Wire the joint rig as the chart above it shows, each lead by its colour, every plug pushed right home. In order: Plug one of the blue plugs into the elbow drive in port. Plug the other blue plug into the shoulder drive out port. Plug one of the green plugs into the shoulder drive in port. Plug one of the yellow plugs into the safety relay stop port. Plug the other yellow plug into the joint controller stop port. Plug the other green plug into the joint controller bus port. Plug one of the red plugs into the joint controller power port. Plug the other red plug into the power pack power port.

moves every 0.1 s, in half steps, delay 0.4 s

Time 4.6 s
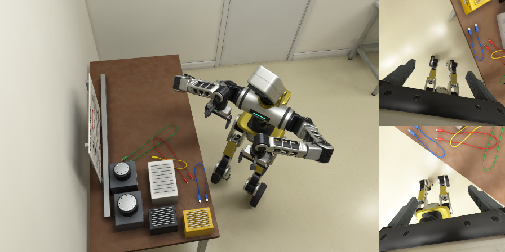C554 R558837494500600500414500552110e512815542 L598843433500600500414500552110e667803435

B520501563
B518501557
L498500501 B515501550
B512500541
B510500532
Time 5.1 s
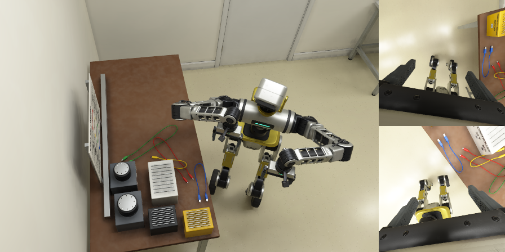C554 R568837463500600500403500526110e510815496 L624843417500600500403500526110e689803438

B507500523
L498500501 B504500514
R499500503 L498500501
B501500495
B503500487
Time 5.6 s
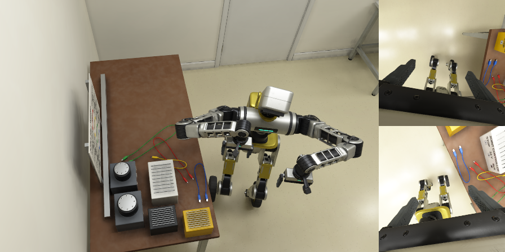C554 R577837448500600500401500510110e516815468 L640843411500600500400500510110e702803443

B505500479
B507500472
L498500501 B508500465
R498500501 B510500458
B511499452
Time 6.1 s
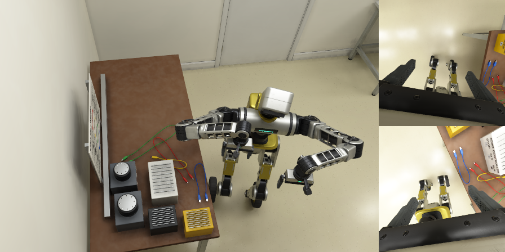C554 R576837447500600500401500511110e516815466 L639843409500600500401500511110e702803441

B512499446
L497500499 B513499440
B515499434
B516499430
B517499426
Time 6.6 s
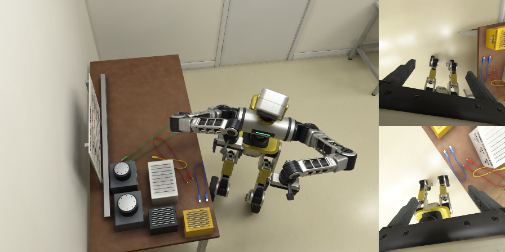C554 R565837450500600500404500526110e509815478 L621843403500600500403500526110e690803426

B517499423
B518499421
B518499419
R498500501 B518498418
B518498418
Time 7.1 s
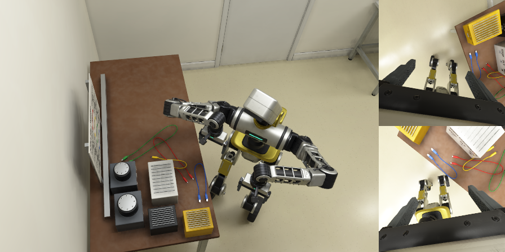C554 R548837460500600500414500551110e501815500 L588843400500600500414500551110e662803405

B518499418
B518499419
B518499421
B517499424
B516499428
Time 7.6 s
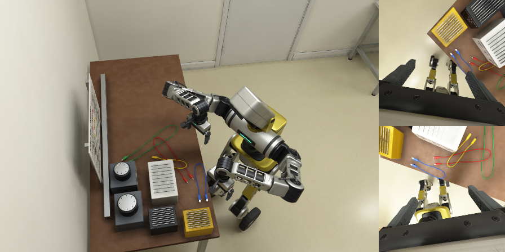C554 R531837477500600500434500575110e499815530 L551843407500600500433500575110e623803389

B516499432
B515499436
B513499441
B512499447
B510500453
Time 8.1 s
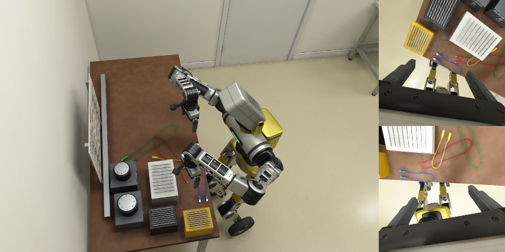C554 R521837497500600500458500591110e506815557 L520843424500600500458500591110e584803386

R501500497 B509500460
B507500468
L502500499 B506500475
B504500482
R499500498 L501500497 B502500490
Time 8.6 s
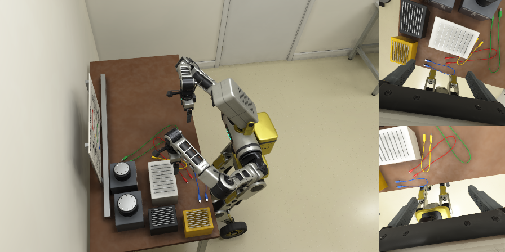C554 R518837512500600500478500597110e515815575 L502843441500600500477500597110e554803391

hold
hold
hold
hold
L490508491499500503500
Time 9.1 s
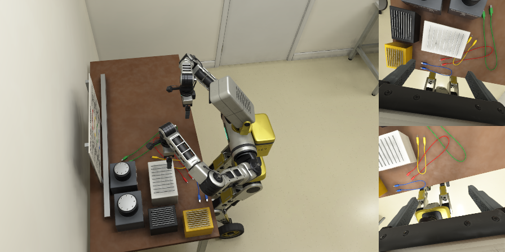C554 R517837517500600500485500599110e520815581 L497843448500600500485500599110e544803395

L477518481499500507500
L464530470499500509500
L458538461498500512500
L454540458497498514500
L453540459497498514500
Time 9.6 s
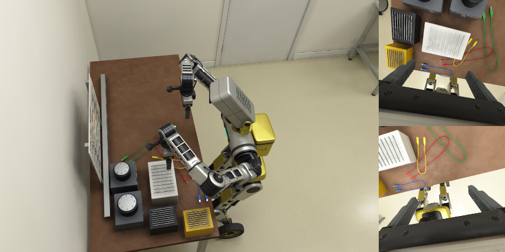C554 R517837517500600500485500599110e520815581 L495844446498600499484500599110e544804394

L453540459498500512500
L454540458498500512500
L457538459497500514500
L458538461497500514500e505516485
L455538460497500514500
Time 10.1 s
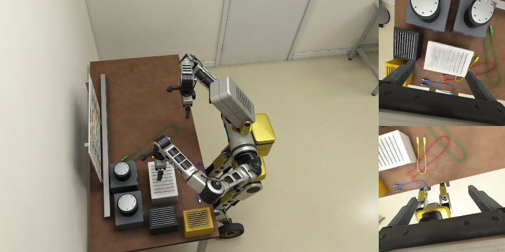C554 R517837517500600500485500599110e520815581 L483854436487599498484500599110e543810389

L453538461497500514500
L453540461497498514500
L453540459497498514500
L454540458499500513500
L454538458499500513500
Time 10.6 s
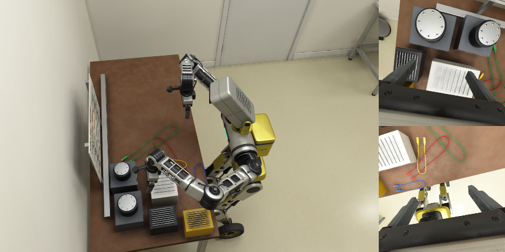C554 R517837517500600500485500599110e520815581 L471865425475597496484500599110e543815385

L459532463496500512500
L465528469498500512500
L473522477499500509500
L482516482498498505500
L492508490499498503500
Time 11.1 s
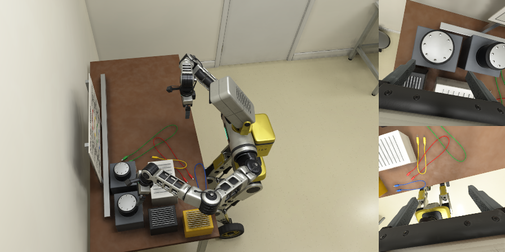C554 R517837517500600500485500599110e520815581 L458876413464593494483500599110e542823383

hold
hold
hold
L496508500
L491518499
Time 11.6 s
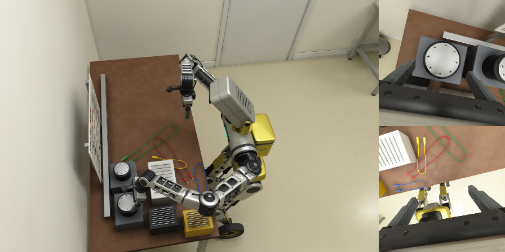C554 R517837517500600500485500599110e520815581 L453880408459591493482500598110e541826382

L488528498
L488536496
L486538497
L485538495
L484540498
L486542497e489514511
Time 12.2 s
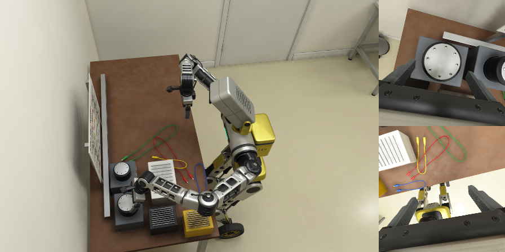C554 R517837517500600500485500599110e520815581 L452884408459591493482500598110e540828383

L487536499
L488528498
L490522498
L493516499
L497508499
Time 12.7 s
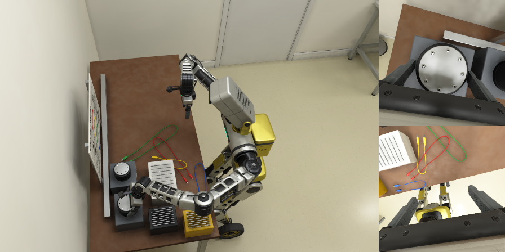C554 R517837517500600500485500599110e520815581 L448895407459591493482500598110e537833386

hold
L500500500
hold
L500500500501502502475
hold
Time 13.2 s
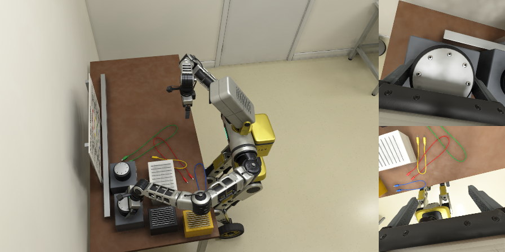C554 R517837517500600500485500599110e520815581 L445900407459591493482500598110e535836387

L499500498500500500500
L499500498
hold
hold
hold
L496500502
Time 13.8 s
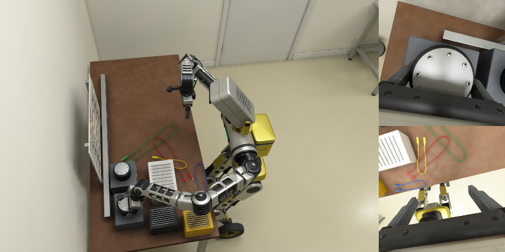C554 R517837517500600500485500599110e520815581 L445900407458590493483500599102e535836387

L493500503
L489500505
L485500506
L480500510
L477500512
L474500515
L473500518
L498502501500500500500
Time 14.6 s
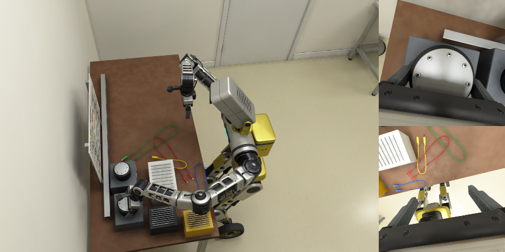C554 R518837517500600500485500599110e520815581 L445901407460591493483500598102e534837388

hold
hold
L502502504
R499500498
hold
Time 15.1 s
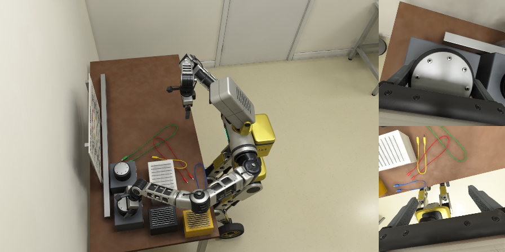C554 R517837517500600500485500599110e520815581 L444901407459591492481500598102e533837389

hold
hold
L501500502
L501498502
L501494502
L501492502
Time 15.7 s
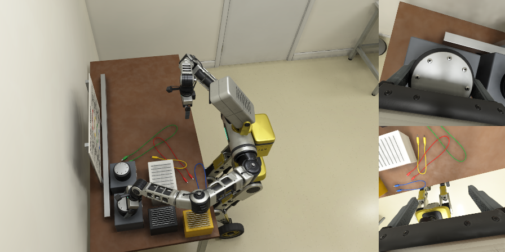C554 R517837517500600500485500599110e520815581 L444901407459591492481500598101e533837389

L502488504
L502486504
L502484504
L502482504
hold
R503500503
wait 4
L502478504
L503476503
L503474503
L502470504
L502468504
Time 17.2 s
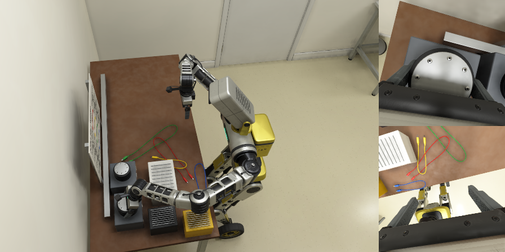C554 R517837517500600500485500599110e520815581 L444901407460591492481500598101e533837389

hold
L502468504
hold
hold
hold
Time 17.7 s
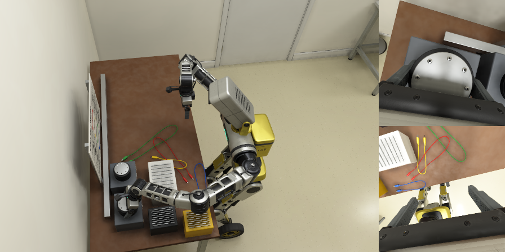C554 R517837517500600500485500599110e520815581 L444900407461592492481500598101e533836389

hold
L500470504
L497472508
L494474511
L489476515
L486476519
L482476520499502503500
L483476522
L485476521
L485476521
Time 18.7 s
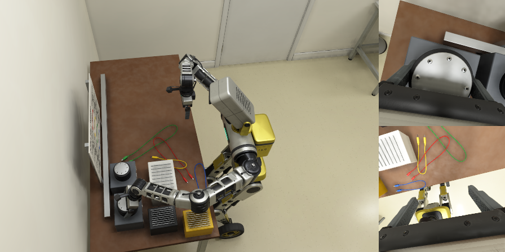C554 R517837517500600500484500599110e520815581 L444900407461592492480500598101e533837390

L484476524
L484478524
hold
L492478516
hold
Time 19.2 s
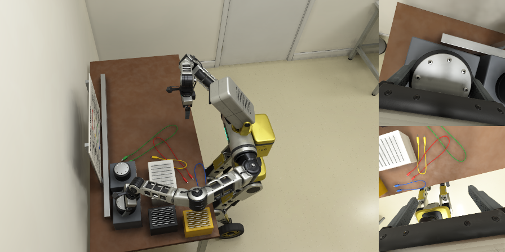C554 R517837517500600500485500599110e520815581 L441900408461592492480501598101e531837393

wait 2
L492478516
L488480518
L484480520499498503500
L482482518
L484482518499498503500
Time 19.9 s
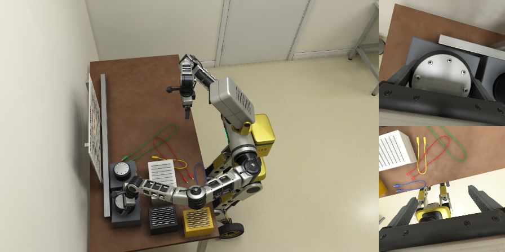C554 R517837517500600500485500599110e520815581 L440900410461592492481501598101e530838395

L484480518499498503500
L482482518
L482482518499498503500
L485482515
L488484512
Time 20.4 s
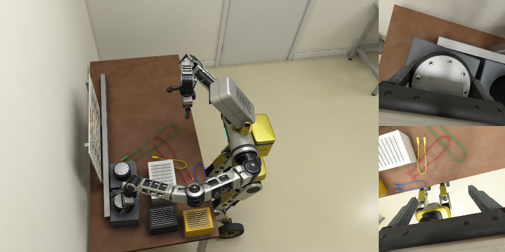C554 R517837517500600500485500599110e520815581 L438899410461592491479500598100e528838397

L488484512
L488484514
L487484516
hold
L489484515
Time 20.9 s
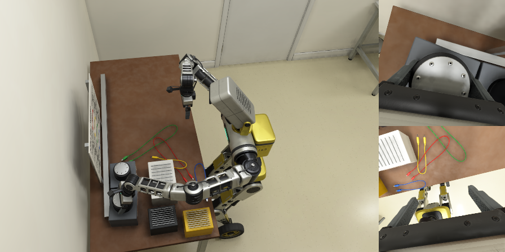C554 R517837517500600500485500599110e520815581 L436899411461592491478500598100e527839401

hold
hold
L498490510
L502496506499500503514
L503498503
hold
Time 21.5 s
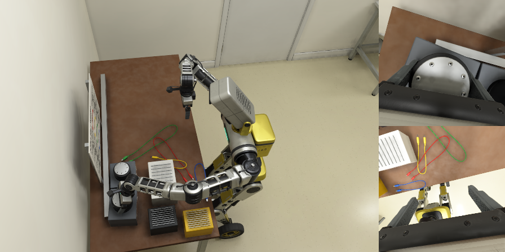C554 R517837517500600500485500599110e520815581 L435899411461592491478500598100e526839401

hold
R499500498 L501504497500498500500
hold
hold
hold
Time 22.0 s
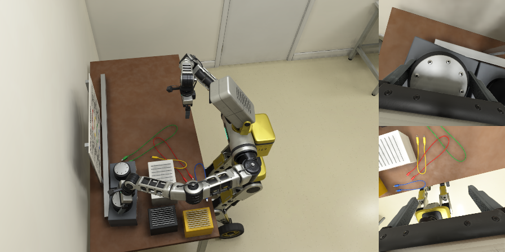C554 R517837517500600500485500599110e520815581 L435899412460591491478500598110e527839400

L503484501
L508468503
L515452505
L519444505
L522446506
L526456504499500498489
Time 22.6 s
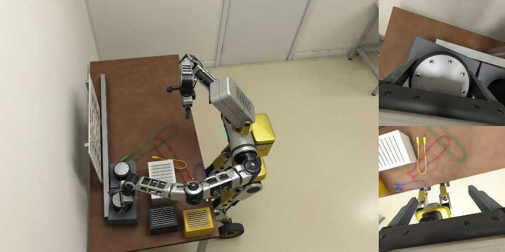C554 R517837517500600500485500599110e520815581 L436898412460591491477500597110e527838400

L530470498501502493500
L535482490503504486479
L540490477503504481500
L543490463504504479485
L545492453504504479500
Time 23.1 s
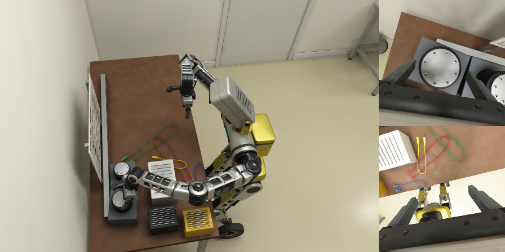C554 R517837517500600500485500599110e520815581 L441885413460591490477500597106e531830395

L548498448504504479479
L546504455505504476500
L545508462505502476477
L545518468504500474500
L546526470504500474484
